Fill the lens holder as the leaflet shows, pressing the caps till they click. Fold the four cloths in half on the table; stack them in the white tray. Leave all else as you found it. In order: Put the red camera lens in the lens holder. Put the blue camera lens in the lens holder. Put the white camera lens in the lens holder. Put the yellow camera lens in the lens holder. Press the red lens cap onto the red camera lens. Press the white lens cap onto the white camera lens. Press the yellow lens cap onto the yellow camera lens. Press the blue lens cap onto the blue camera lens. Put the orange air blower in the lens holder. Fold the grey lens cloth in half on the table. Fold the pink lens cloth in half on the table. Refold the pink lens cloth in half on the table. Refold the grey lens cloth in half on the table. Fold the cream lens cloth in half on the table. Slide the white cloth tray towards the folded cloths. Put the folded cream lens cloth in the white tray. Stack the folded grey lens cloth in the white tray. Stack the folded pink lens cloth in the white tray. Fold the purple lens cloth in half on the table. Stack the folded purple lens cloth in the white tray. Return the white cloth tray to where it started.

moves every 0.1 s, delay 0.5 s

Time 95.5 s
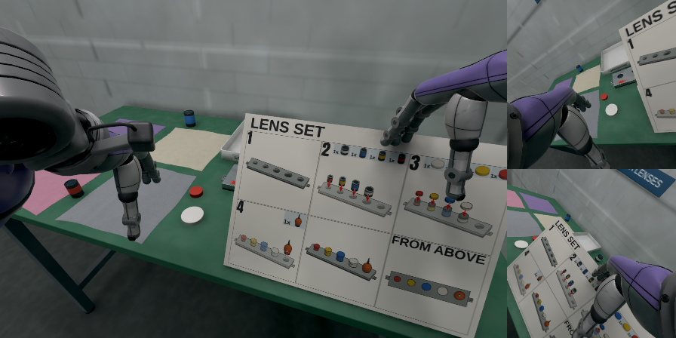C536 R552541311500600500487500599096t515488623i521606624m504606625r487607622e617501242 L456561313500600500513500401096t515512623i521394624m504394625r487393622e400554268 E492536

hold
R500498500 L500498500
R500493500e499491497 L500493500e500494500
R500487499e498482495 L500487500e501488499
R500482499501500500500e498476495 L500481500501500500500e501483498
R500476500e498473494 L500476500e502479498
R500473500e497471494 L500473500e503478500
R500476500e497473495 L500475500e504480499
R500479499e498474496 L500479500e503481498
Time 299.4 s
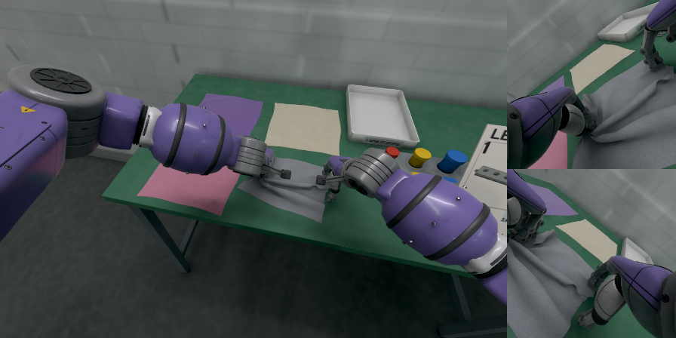C550 R551627341500600501511499599057t515511625i523583626m506584626r490540567e592577254 L505631352500600501476501403000t508437615i520463620m505429624r487444622e435545311 E512550

R485501500500503500500
R478502499500505500500
R484505499500504500500t500498500
R494507500500502500500
R498508500500502500500
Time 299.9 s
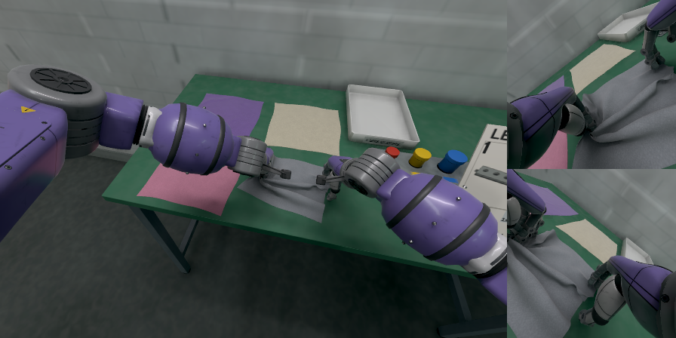C550 R550627341500600501512499599049t515516624i523580625m506579625r490540565e592577254 L505631352500600501476501403000t508437615i520463620m505429624r487444622e435545311 E512550

R498507500
hold
hold
hold
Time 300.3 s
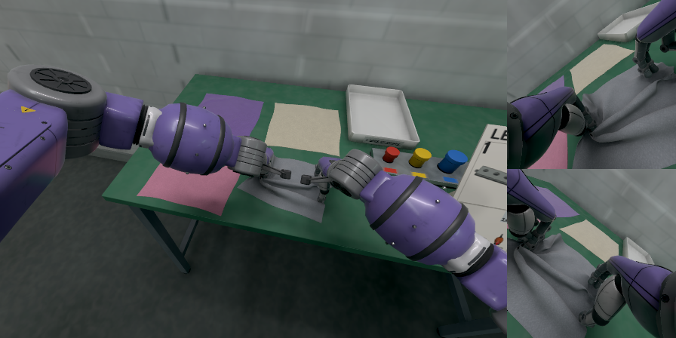C550 R544629340500600501517499599053t515513624i523581625m506581625r490540566e587580256 L506631352501600501476501403000t508437615i520463620m505429624r487444622e436545311 E512550

Rt502504500i500496500m500497500
Rt502506500i500495500m500495500
hold
Ri500496500m500495500
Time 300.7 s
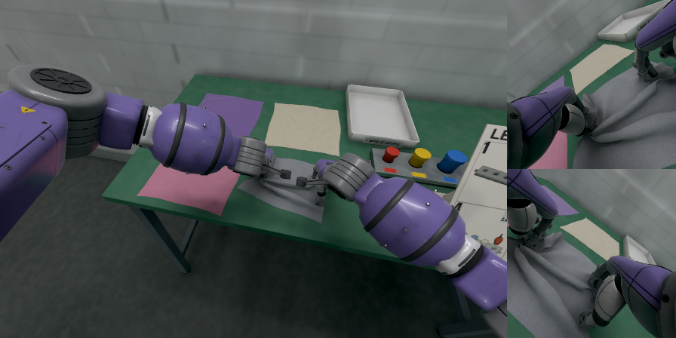C550 R543630340500600501518499598053t513512624i523581625m506581625r490540566e586581256 L505631352500600501476501403000t508437615i520463620m505429624r487444622e435545312 E512550

hold
hold
Rt502512499i500496500m500495499r500500499
Rt504530494i499488498m500487496r500500497
Rt506545485i498480495m499480493
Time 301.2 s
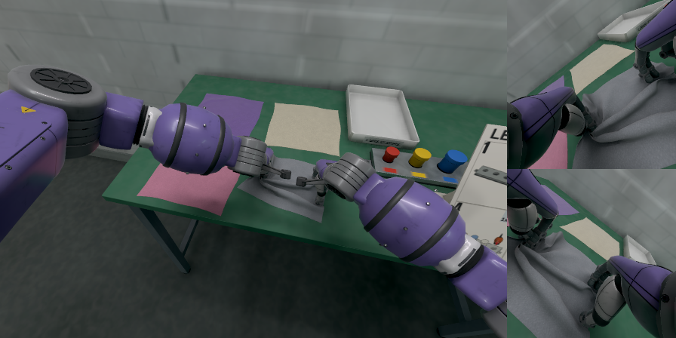C550 R543630340500600501518499598048t513513624i523576625m506577625r490540566e586581256 L505631352500600501476501403000t508437615i520463620m505428624r487444622e435545312 E512550

Rt505540486i498481495m499483494r500500497
Rt502520492i499486496m500488497r500500497
Rt501513495i499486496m500490498
Rt501512495i499487496r500500497
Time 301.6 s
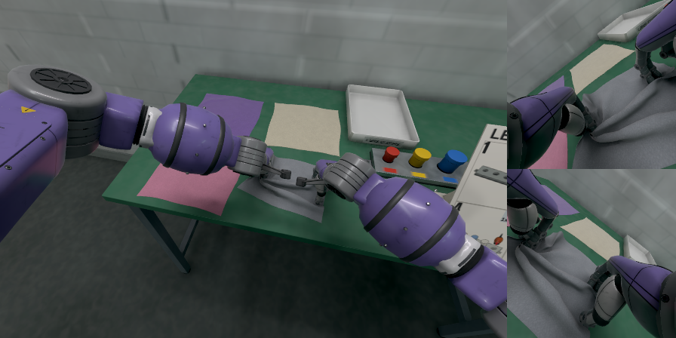C550 R543630340500600501518499598035t514520624i523570625m506570624r490540565e586581256 L505631352500600501476501403000t508437615i520463620m505428624r487444622e435545312 E512550

Rt500507498i499489498m500493499r500500497
Rt499502501i499492499m500495500
Rt499498502i500494499m500497500r500501497
Rt498496503i500495499m500498501
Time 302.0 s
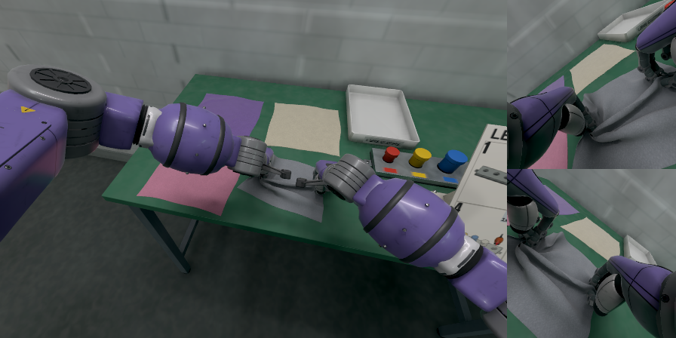C550 R543631340500600501518499598000t518548617i522559623m506557621r490540561e586581256 L505631352500600501476501403000t508437615i520463620m505428624r487444622e435545312 E512550

Rt498494503i500496499m500499500
Rt498494503i500497500m500500501r500502499
Rt499494502i500499500m500501501r500501501
Rr500500502
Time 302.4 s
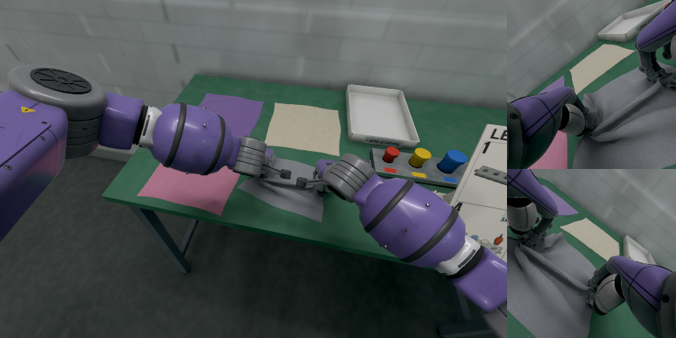C550 R543630340500600502518498598000t517546619i523557625m506555623r490541557e586581256 L505631352500600501476501403000t508437615i520463620m505428624r487444622e435545312 E512550

Rr500499503
Rt500498501r500499503
Rr500499503
R499501500t501511496i499494498m500495497 L499500501
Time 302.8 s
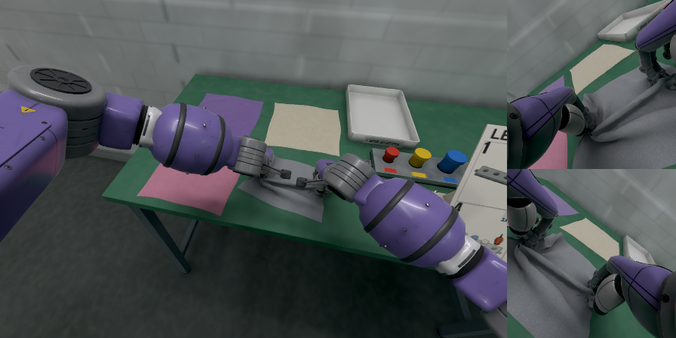C550 R543630340500600502518498598001t516540622i523556625m506555624r490543556e586581256 L505631352500600501476501403000t508437615i520463620m505428624r487444622e435545311 E512550

R499499502t503525489i498486495m499488494 L499498501
R500498503t506537478i496480490m499482489r500501498
hold
Ri495482491m499483491r500500497
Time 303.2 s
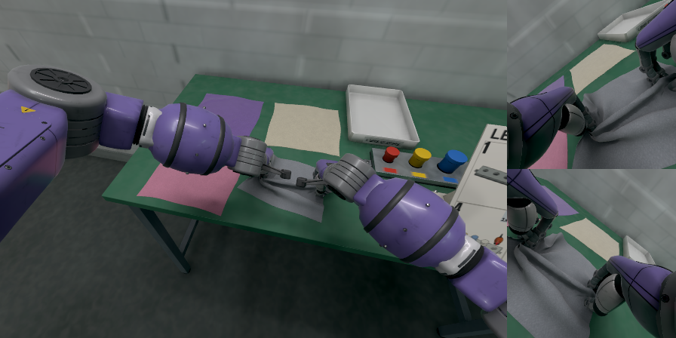C550 R543630340500600502518498598003t515537623i523556625m506556624r490541560e586581256 L505631352500600501476501403000t508437615i520463620m505428624r487444622e435545311 E512550

R500500500t505533480r500501497
Rt505534479m499483490 Lm500512496
Rt505535479i494481491m498482490
Rr499501499
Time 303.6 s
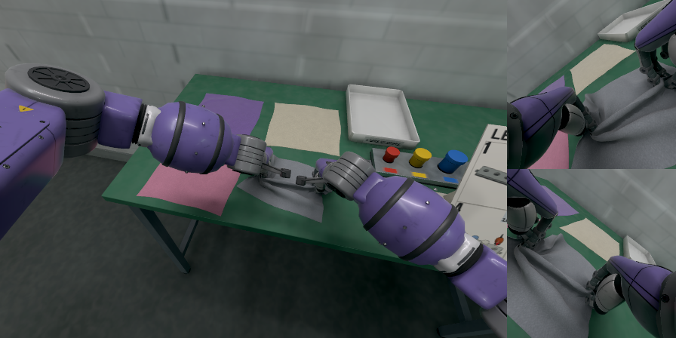C550 R543630341500600501518499598000t516543621i525552624m505552623r490542560e586581256 L505630352500600500476501403000t508437615i520463620m504428625r487444622e435544311 E512550

hold
Rt505536478i495480490m498481489
hold
Ri495479489
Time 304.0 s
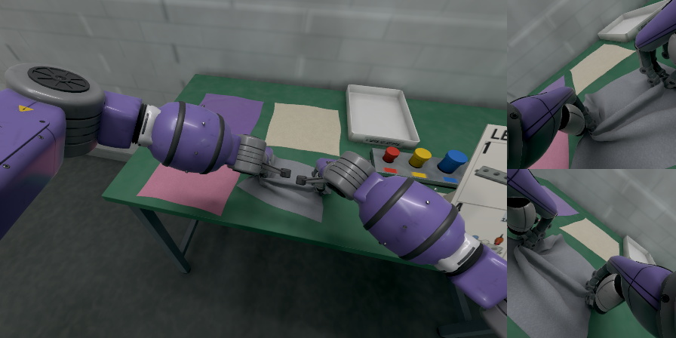C550 R543630341500600501518499598000t516543622i525552624m506552623r490543557e586581256 L505630352500600500476501403000t508436615i520463620m504428625r487444622e435544311 E512550

hold
Rt506537477m498481488
L500499500
R501496500 L499496500e501494501
R502492501500501500500 L498492500
R503489501 L498489499500499500500
R503489500 L497489498
R503488500 L498488499
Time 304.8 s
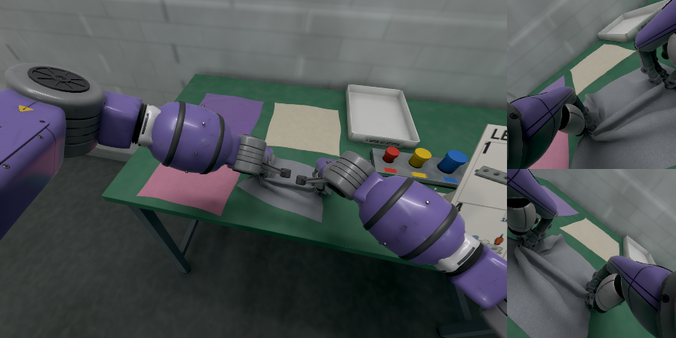C550 R543630341500600501518499598000t516543622i524551625m506551624r489543556e586581256 L505630352500600500476501403000t508436615i520463620m504428625r487444622e435544311 E512550

R503489500500501500500 L498489499
R503493501 L498493500500499500500
hold
hold
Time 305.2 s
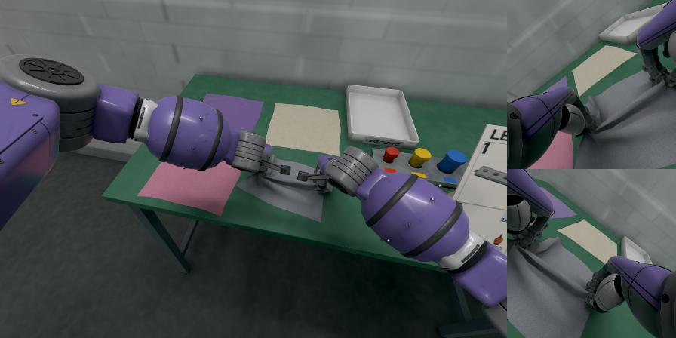C550 R544626341500600501519499598000t516543622i524551625m506551624r489543556e587579257 L504626351500600501477501403000t508436615i520463620m504428625r487444622e434541312 E512550

hold
hold
R502493500 L499492500
R502485501 L498484500
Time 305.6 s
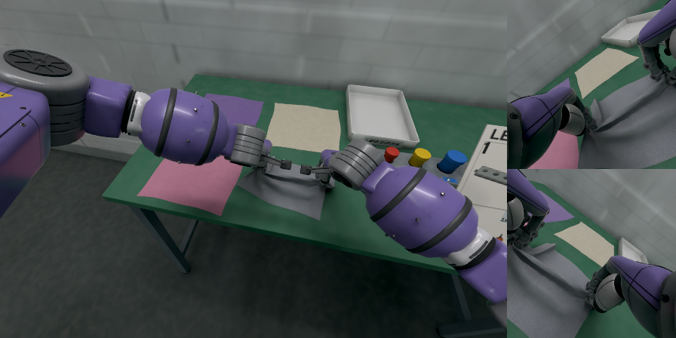C550 R544623342500600502520499598000t516543622i524552625m506551624r489543556e587579257 L504623351500600501477501403000t508436615i520463620m504428625r487444622e433539312 E512550

R502481502 L498480500
R502481502 L498481499e496485501
R503481502499501500500e504491507 L498481499
R502480501e504490507 L497481500500499501500
R502479501500501499500 L497480500
R502480501 L497480499
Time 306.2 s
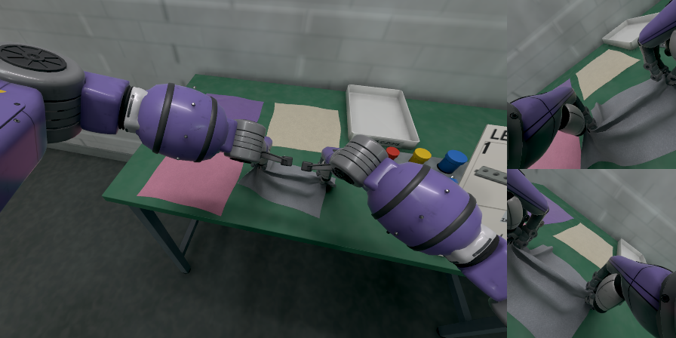C550 R544618342500600502520498598000t516543622i524552625m506551624r489543556e588577259 L504618351501600501478501403000t508436615i520462620m504428625r487444622e431537312 E512550

R503480501 L497480499
R503481501 L497481500
R503481502 L497481500
R503481502500501500500 L497481501
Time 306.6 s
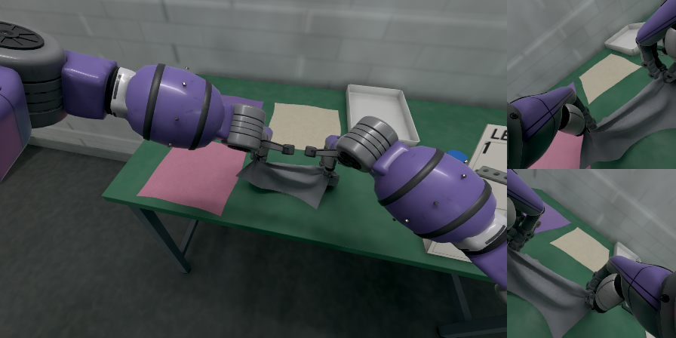C550 R545610342500600501520499598000t516543622i524552625m506551624r489543556e589573261 L504610351500600501478501402000t508436615i520462620m504428625r487444622e430530312 E512550

R503487502 L497487501
hold
hold
hold
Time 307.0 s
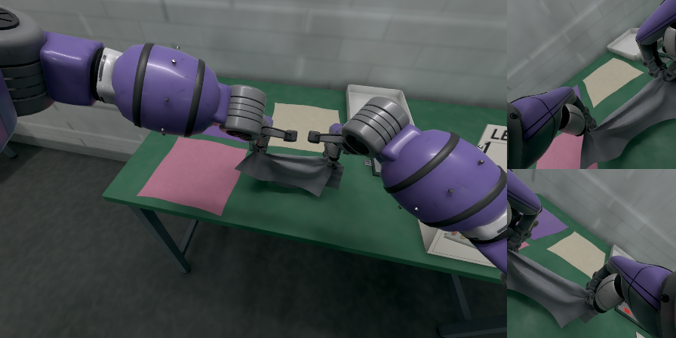C550 R545601343500600501521499598000t516543622i524552625m506551624r489543556e590571264 L503601350500600501478501402000t508436615i520462620m504428625r487444622e428526311 E512550

hold
hold
hold
hold
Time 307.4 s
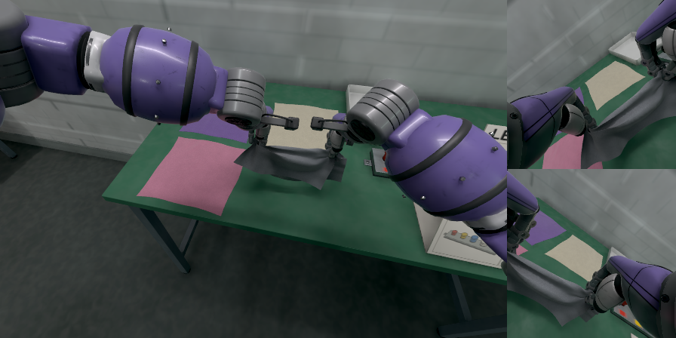C550 R545597343500600501521499598000t516543622i524552625m506551624r489543556e590569265 L503597350500600501478501402000t508436615i520462621m504428625r487444622e427524311 E512550

hold
hold
hold
hold
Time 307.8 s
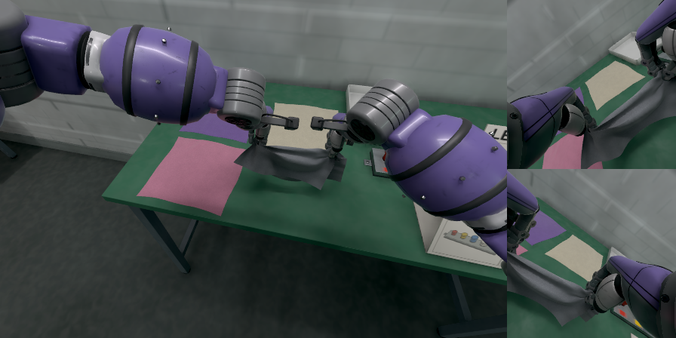C550 R545597343500600501521499598000t516543622i524552625m506551624r489543556e589569265 L503597350500600501478501402000t508436615i520462621m504428625r487444622e427524311 E512550

hold
hold
hold
hold
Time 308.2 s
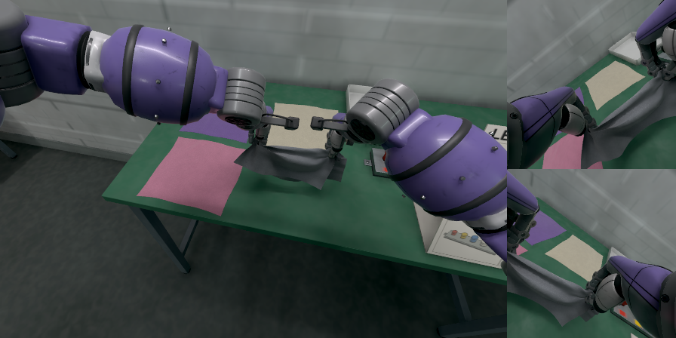C550 R545597343500600501521499598000t516543622i524552625m506551624r489543556e589569265 L503597350500600501478501402000t508436615i520462621m504428625r487444622e427524311 E512550

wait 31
R503502492 L498502492500499500500
R503504484 L499504484e497499499
R503504480 L500504480e499499500
R503504479 L500504481e499500500
R502505479 L500505481
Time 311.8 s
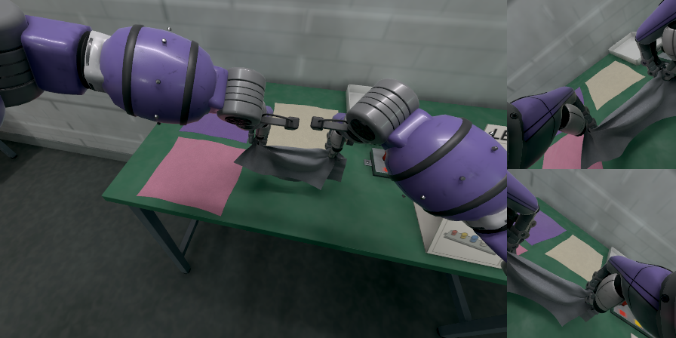C550 R545597343500600501521499598000t516543622i524552625m506551624r489543556e589569265 L503597350500600501478501402000t508436615i520462621m504428625r487444622e427524311 E512550

R502505481 L501504482
R502508485 L501507484
R503509489 L501509488
R503509490e507500491 L501510490
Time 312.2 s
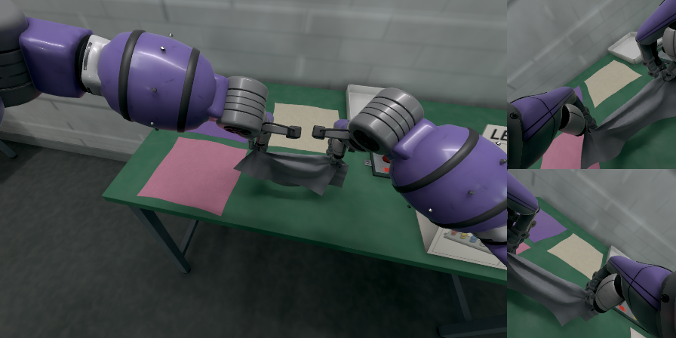C550 R545598337500600502522498598000t516543622i524552625m506551624r489543556e593571260 L503598344500600501479501402000t508436615i520462621m504428625r487444622e427524311 E512550

R503510492 L501510492
R504512499 L501512499
R504515507 L502515506
R504517511 L502515511
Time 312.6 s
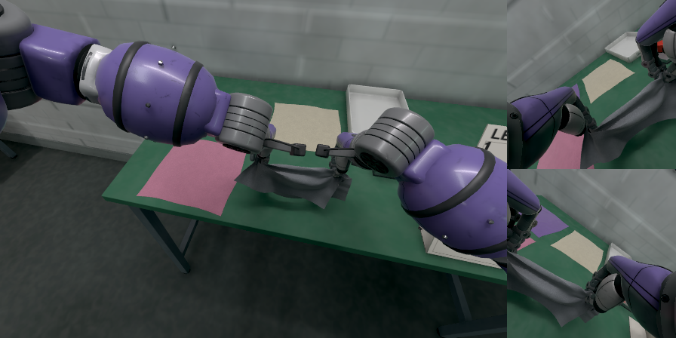C550 R546600330500600502522498598000t516543622i524552625m506551624r489543556e595573255 L504600337500600501479501402000t508436615i520462620m504428625r487444622e428526311 E512550

R505516512 L502515513
R505514513 L502514514e506505501
R504513514 L502513514e506504501
R505513515 L503513515e506506501
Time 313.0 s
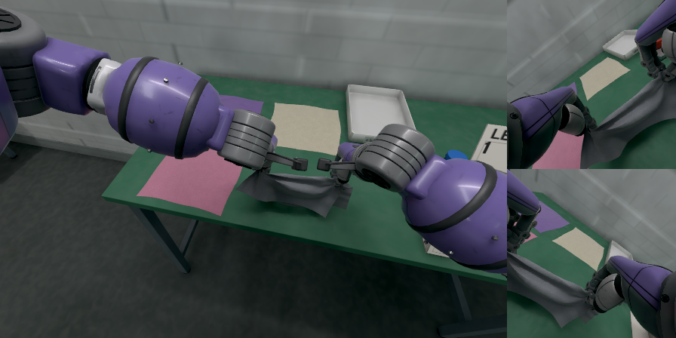C550 R547605328500600501522499598000t516543622i524552625m506551624r489543556e596573253 L505604335500600501479501402000t508436615i520462620m504428625r487444622e429529312 E512550

R505513516 L502514516e506507501
R505512516 L502513516
R504511516 L503512515
R505511516 L503512516
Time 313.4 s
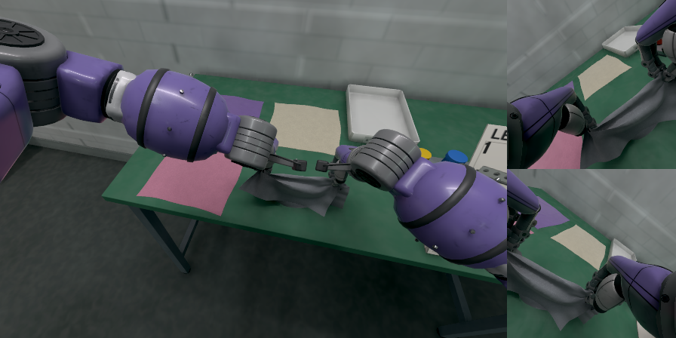C550 R548612334500600501522499598000t516543622i524552625m506551624r489543556e594575254 L507611341500600501479501402000t508436615i520462620m504428625r487444622e432532312 E512550

R505511516 L502511516
R504511515 L501511515
R504511515 L501511515
R504511515 L502511516
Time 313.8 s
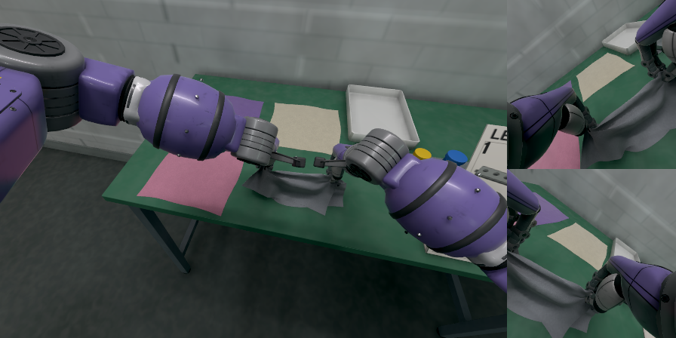C550 R550616340500600501522499598000t516543622i524552625m506551624r489543556e591575257 L508616347500600501479501402000t508436615i520462620m504428625r487444622e436535313 E512550

R505511516 L502511516
R505511517 L502510517e510504501
R505510516 L502510517
R505510516 L503510517
